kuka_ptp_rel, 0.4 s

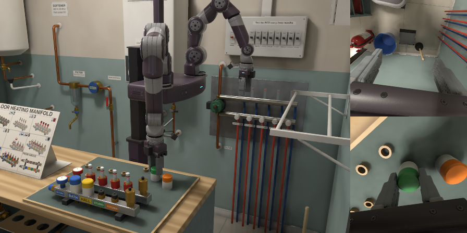R joints 62 39 54 99 -1 -13 48, 170 -392 920, 0 0 -100, 95 -32 0, 38. L joints 15 0 35 118 0 26 -15, 323 256 1153, 0 0 -100, 0 100 0, 94. Torso joints 914. Base. Camera 847 -1416 1505, -48 83 -28, 87 50 0

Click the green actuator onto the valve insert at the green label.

R: PTP_REL {A1 4.76, A2 -8.34, A3 -7.05, A4 5.44, A5 -3.08, A6 9.91, A7 1.97}
R: GRIP(28.7)
L: PTP_REL {A1 -0.14, A2 -0.19, A3 0.55, A4 -0.31, A5 -0.06, A6 -0.06, A7 0.19}
SET_torso({t1 1.0})
